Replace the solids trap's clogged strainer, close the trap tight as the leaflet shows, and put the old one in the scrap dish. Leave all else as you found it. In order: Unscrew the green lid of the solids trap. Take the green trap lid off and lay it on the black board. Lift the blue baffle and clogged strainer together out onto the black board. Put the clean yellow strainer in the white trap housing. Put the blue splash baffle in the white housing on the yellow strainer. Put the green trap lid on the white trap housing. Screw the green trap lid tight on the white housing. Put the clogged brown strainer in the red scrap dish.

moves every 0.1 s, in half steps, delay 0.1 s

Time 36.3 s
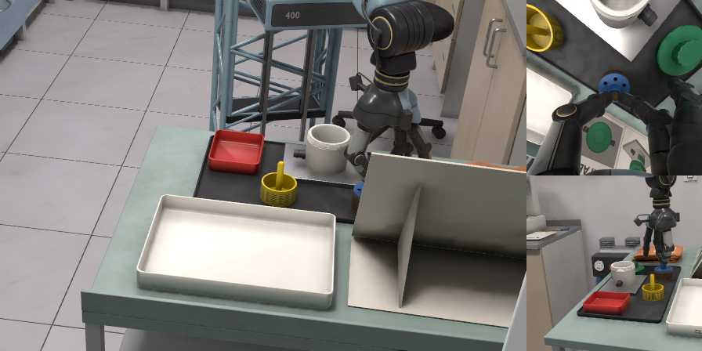C532 R569703583500600500588500547007t500485676i530595676m500515677r470594676e516578671

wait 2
Rt500508497m500488496
R501502503t500503499m500496499
Rt500499500m500501500
hold
Rt500499500m500501500
R502500501m500501500
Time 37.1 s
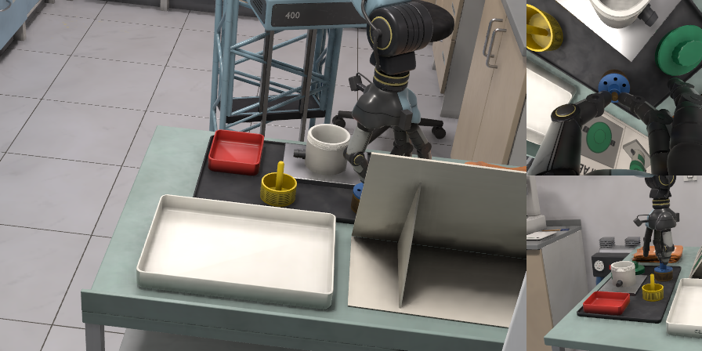C532 R569703583500600500588500547010t500484676i530595676m500516677r470594676e516578672

R502490501t500496500i500504498m500503500r500504498
R499476502t500491499i500512494m500507500r500512494
R492462503500504500500t500487499i500519490m500510500r500516491
R481456502500508500500t500490500i500521486m500509501r500521488
R454468505500516500500i500513490m500505501
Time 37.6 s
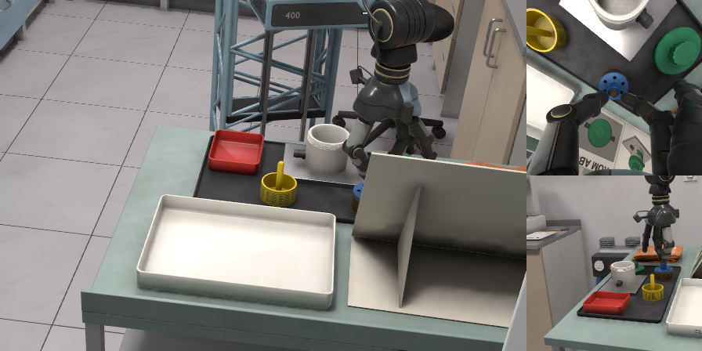C532 R568698584500600500589500547023t500477675i530606671m500522677r470603671e516576673

R428484508502524501500r500511492
R409496511502530501500i500506495r500507494
R402502512500534500500r500506495e459484527
R401504514500534500500i500506495
R402504512500532500500i500506495r500502498
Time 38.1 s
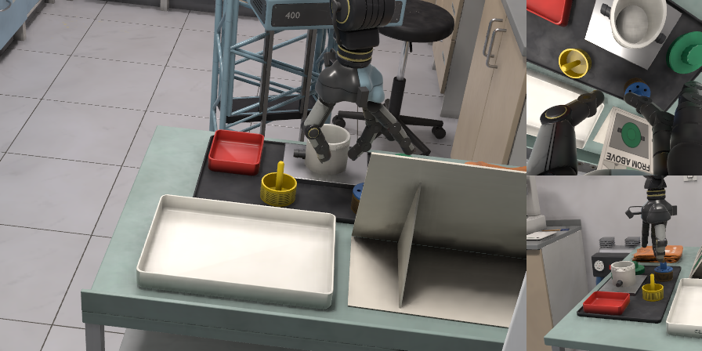C532 R549694586500600500597500525034t500471676i530615665m500527678r470623659e509570681

R418504511500528500500
R434504509500524500500
R453502507502516501500i500505496
R471500504502508501500i500505496
R488500501500504500500i500505496
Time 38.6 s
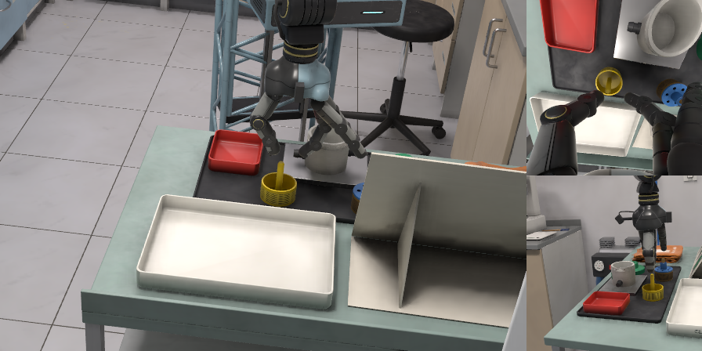C532 R528695589500600500600500501034t500471676i530619662m500527678r470624657e502568686

Ri500504496
hold
Ri500503497
R500500500t500501500i500503497m500498500
R497510497t500505500m500494500
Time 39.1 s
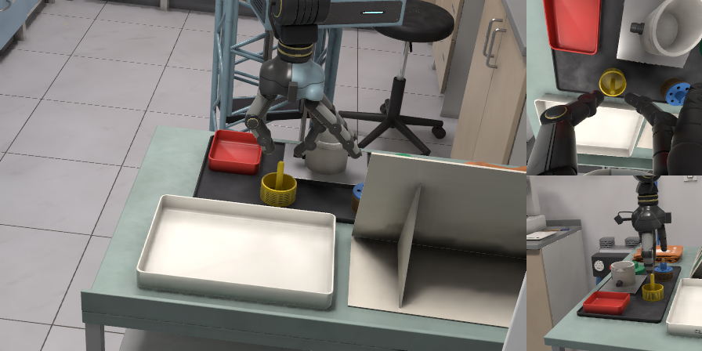C532 R527695589500600500600500499034t500471676i530621660m500527678r470624657e502568686

R496522494
R496534494m500494500
R499538497t500505500m500494500
R500530500m500494500
R500518500t500504500m500494500
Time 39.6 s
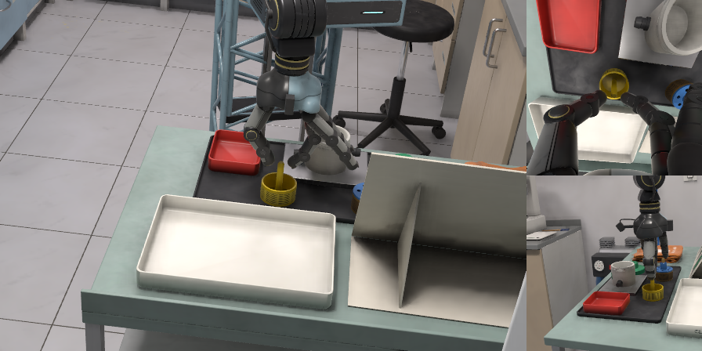C532 R526702588500600500600500499022t500476676i530621661m500520678r470624657e501571683

R500508500t500505500m500494499
Rm500494499
Rt500504500m500494500
Rt500501500m500499500
Rt500504498i500503497m500493497r500498502
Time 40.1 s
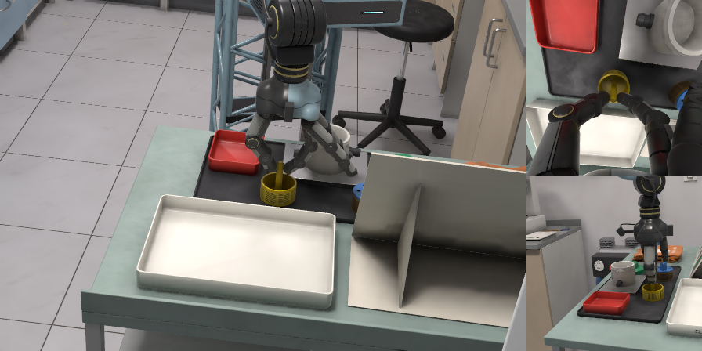C532 R526704588500600500600500499009t500481676i530621661m500513678r470624657e501572682

Rt500508496i500499501m500487493r500494505
Rt500511496i500495504m500483492r500493506
Rt500510496i500493506r500492506
Rt500511496i500492506r500492506
R502490501t500510496i500493505m500484493r500492506
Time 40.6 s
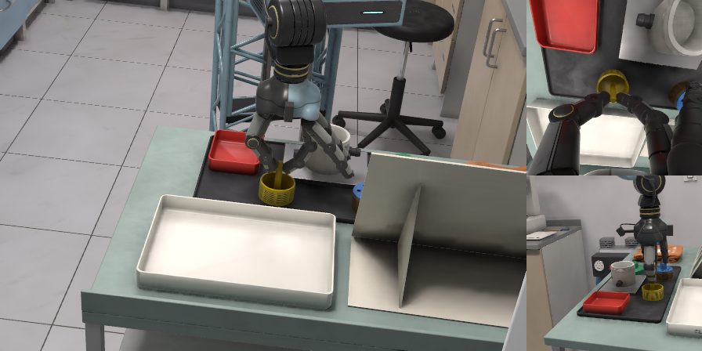C532 R526704588500600500600500499007t500482675i530616664m500512677r470618662e501572682

R503476503r500492505
R508456510500494500500i500499501r500492505
R517442521500488500500r500492505
R528430535500484500500i500501499r500492505e506458545
R536428545500480500500r500492505e508454550
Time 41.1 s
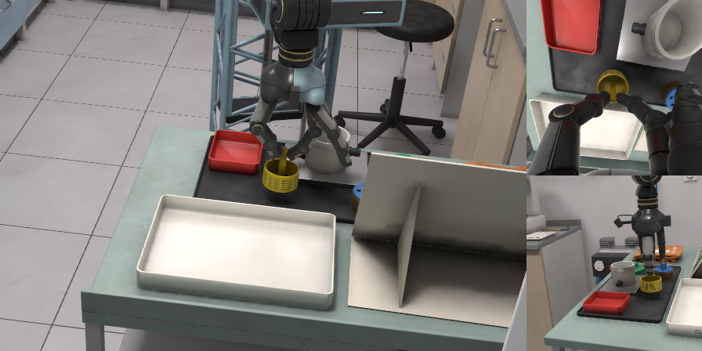C532 R528696590500600500600500504006t500482675i530608671m500512677r470606670e502567687

R542436552502474501500r500492504e511456552
R549450560502470501500i500497502e513460548
R554472565502468501500
R557490568503466499500i500496502r500498501
R549500560503470499500i500499500
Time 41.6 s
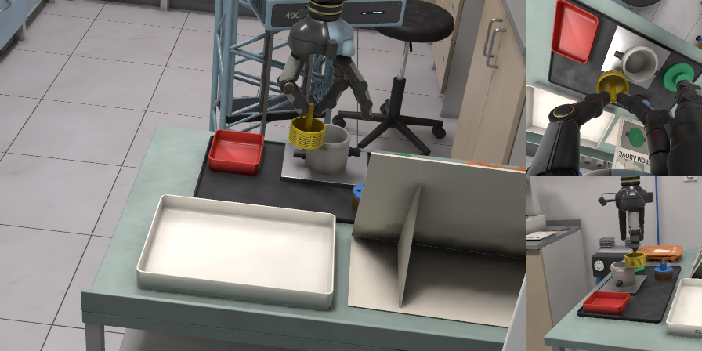C532 R540681605499600499596501528006t500482675i530606672m500512677r470596676e506555700

R539500549501476498500
R527500532501484498500i500497501r500499500
R518500519502490501500i500495502
R507500508i500494503
R501498503501498498500i500494503
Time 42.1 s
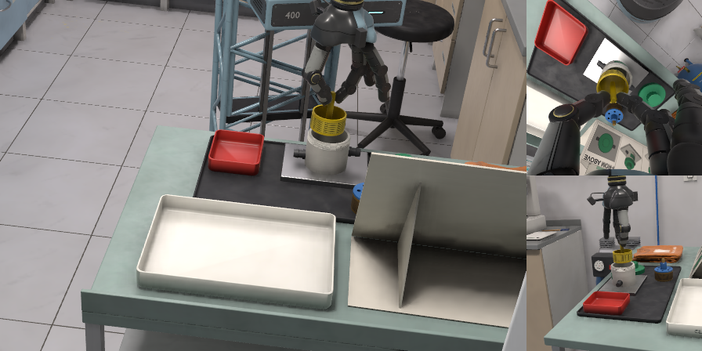C532 R550681616499600500588501547006t500482675i530601673m500512677r470594676e508551706

hold
hold
R503502499
R504504500
R504508500
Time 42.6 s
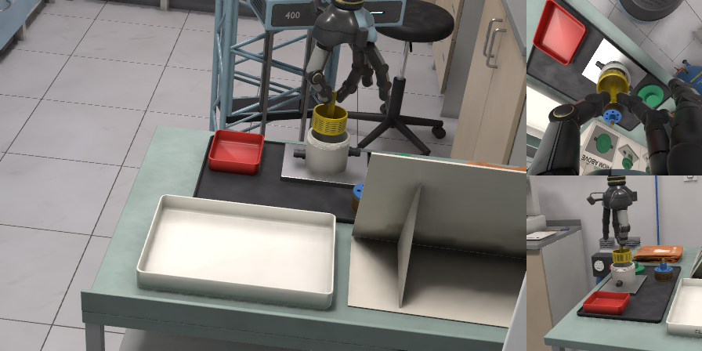C532 R550681617500600500588500548006t500482675i530596676m500512677r470594676e508551706

R504514502
R502520501
R500524500
R500526500
R500528500
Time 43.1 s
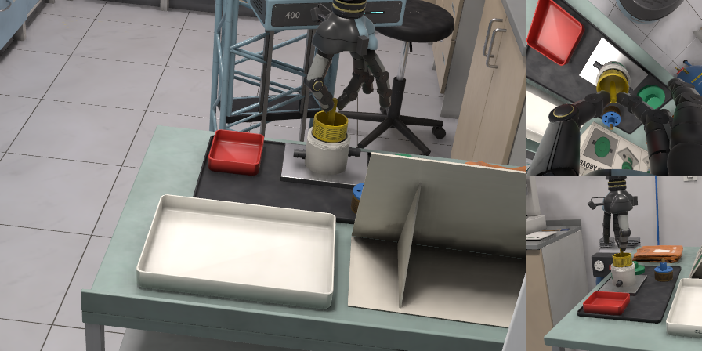C532 R551685617500600500588500547006t500482675i530596676m500512677r470594676e508553704

R500528500
R500528500
R500528500
R500528500
R500528500
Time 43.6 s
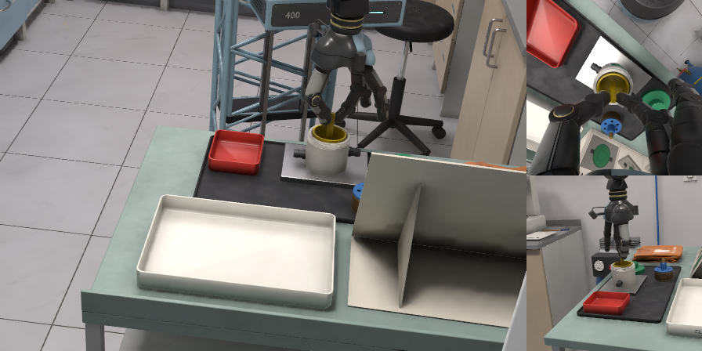C532 R551693617500600500588500547006t500482675i530596676m500512677r470594676e507555699

R500526500
R500518500
R500510500
R500504500
hold
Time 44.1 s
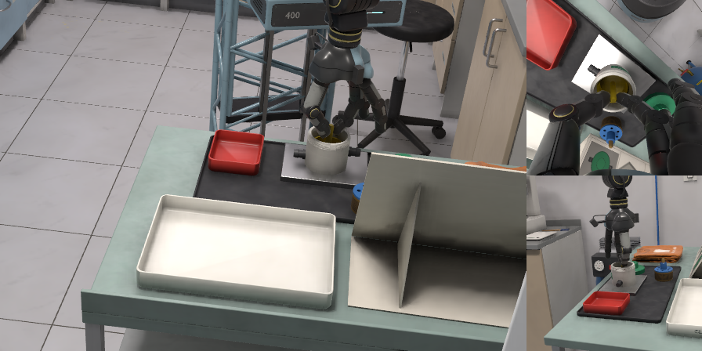C532 R551699617500600500588500547006t500482675i530596676m500512677r470594676e507558696

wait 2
Rt500505498m500492497
R500498500t500501500m500499500
Rt500499500m500501500
Rt500499500
Rm500500499
R500498500t500499499m500501499
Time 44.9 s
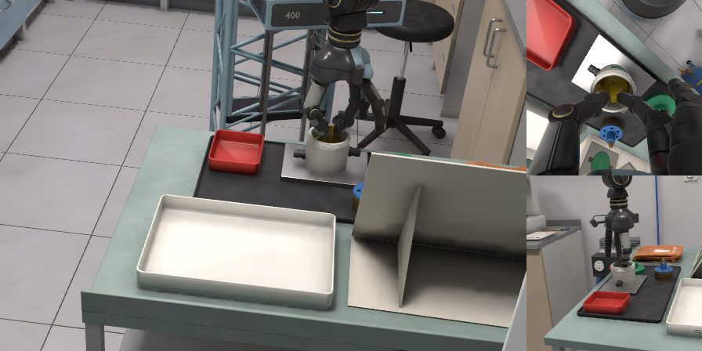C532 R551699616500600500588500547010t500481675i530596676m500514678r470594676e507558696

R500488500t500495500i500502499m500505500r500502499
R502476501t500489500i500515492m500512500r500515492
R503462499t500487500i500520488m500514500r500520489
R504454491t500487500i500520487m500514500r500517490
R513466471t500488500i500514490m500512500r500514490
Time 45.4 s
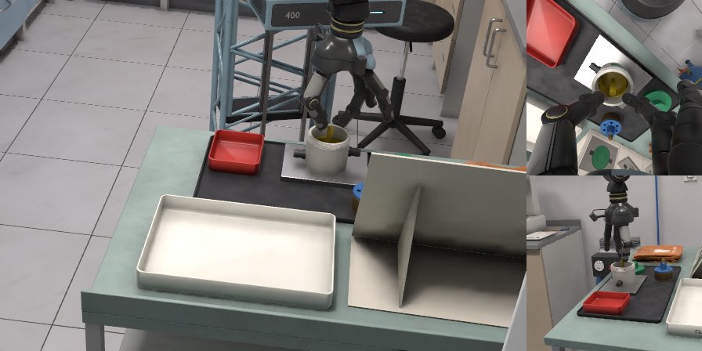C532 R551693616500600500588500547032t500471675i530610668m500526678r470610668e508556699

R526488448t500493501i500511492r500512491e503524464
R537506429i500507494e508542440
R544514419t500499500r500506495e518550429
R548518416i500502498e525552428
R544518419t500501500e528552434
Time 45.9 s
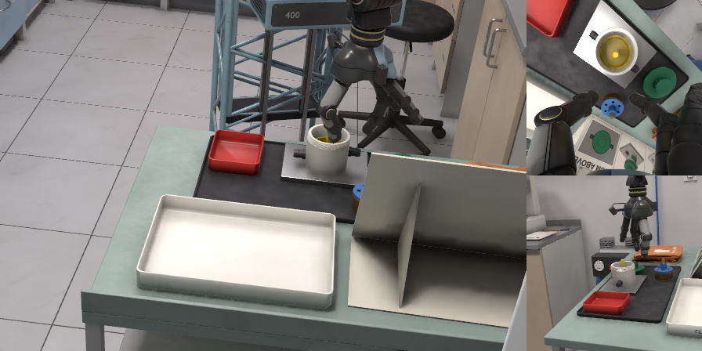C532 R560692599500600501588499547050t500462676i530621660m500535678r470624658e510563689

R537516429i500503497e527548446
R531512444497500501500i500505496e522538457
R522508462
R512504479i500504496
R504502491i500501499
